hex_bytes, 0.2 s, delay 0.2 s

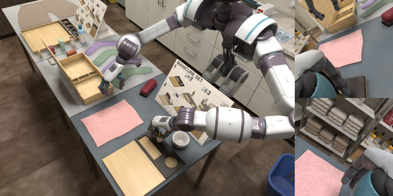R -160 890 879, 0 100 0, -82 0 -57, 66, tips 21 15 153, 30 101 155, 6 101 155. L 98 976 651, 0 100 0, 88 0 -48, 20, tips 21 -35 153, 30 -74 155, 6 -77 155. Base. Camera 1064, 2 73 68, 100 -3 0

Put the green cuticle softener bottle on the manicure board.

80080080080080080071A80080080080080080080080080080B800865800800800F41800800800800800800800800800800800800
